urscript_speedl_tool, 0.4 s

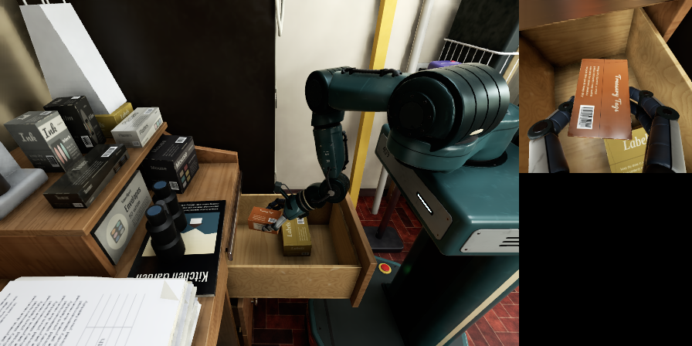R 8 544 498, -73 66 17, 23 0 97, 53, tips 0 -37 122, 10 31 123, -10 29 123. Camera 709, -2 60 80, 100 3 0

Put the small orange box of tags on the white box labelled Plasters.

speedl(in_tool([0.023, 0.003, -0.033, 0.00, -0.02, -0.02]), a=5)
rq_move(164)
set_thumb([0.000, 0.000, 0.000])
set_index([0.000, 0.000, 0.000])
set_middle([0.000, 0.000, 0.000])
